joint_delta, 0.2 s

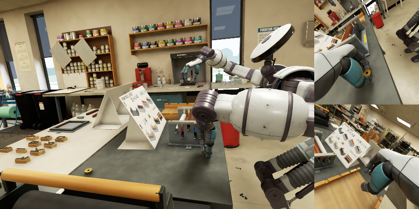R joints 145 67 -78 126 87 -64 33, 647 -168 258, 21 14 -97, 81 53 25, 36, tips 21 30 153, 30 86 154, 6 86 154. L joints 133 97 -92 112 125 -79 -66, 512 500 30, 0 0 -100, -20 98 0, 21, tips 21 -36 153, 34 -78 155, 9 -77 154. Torso joints 277. Base. Camera 495 1222 401, 28 -93 -22, -96 -27 -8

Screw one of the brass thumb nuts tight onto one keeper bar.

R500500500500500500500501t500500500 L512488544508512467547485t501490498i499505498m500504498 B500500500
